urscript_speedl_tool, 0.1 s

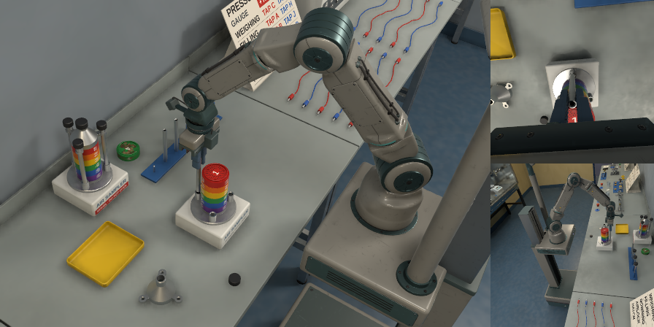R -34 1044 1030, 0 100 0, 52 0 86, 11. Base. Camera 1249, 6 71 70, 100 -8 0

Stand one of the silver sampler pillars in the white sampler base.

speedl(in_tool([-0.005, 0.009, 0.016, 0.00, 0.00, 0.00]), a=5)
rq_move(255)
set_base([0.000, 0.000, 0.00])
